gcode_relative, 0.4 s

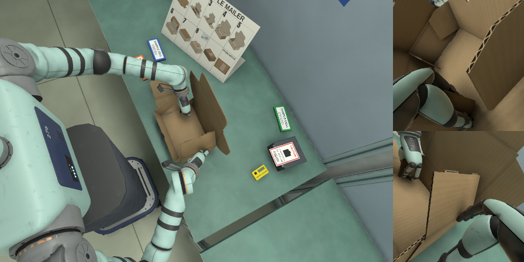R 407 -106 88, 6 21 -98, 96 27 12, 80, tips 13 -10 103, 15 76 107, 3 90 105. L 475 115 12, 10 3 -99, 1 100 3, 9, tips 6 -14 106, 17 -33 102, 4 -39 103. Base. Camera 231 -233 971, 25 24 -94, 89 -44 12

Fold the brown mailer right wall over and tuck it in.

T1 G91 G1 X0.8 Y-1.6 Z1.9 A0.0 B0.0 C0.0 S80.6
T1 M100 (index) 3.1 2.0 -0.1
T2 G91 G1 X1.2 Y4.1 Z-0.1 A0.0 B0.0 C0.0 S0.0
